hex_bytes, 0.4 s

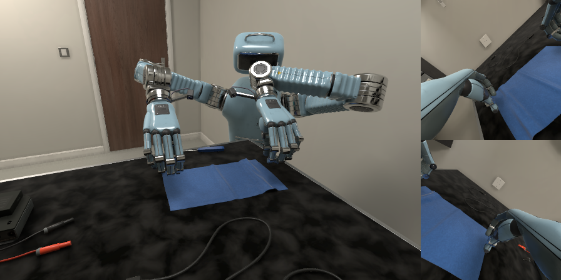R -89 273 501, 1 100 0, 25 -1 -97, 26, tips 16 67 127, 25 110 127, 6 110 127, -11 111 122, -27 114 106. L 163 273 562, 0 100 0, -16 0 99, 27, tips 16 -67 127, 25 -110 127, 6 -111 127, -12 -111 122, -28 -114 106. Camera 334, 0 38 92, 100 -1 0

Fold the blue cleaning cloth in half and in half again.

800800800800800800C318008008008008008008008008008008008008008008007F28247F48027F172AC14800800800800800800800800800800800800800800800
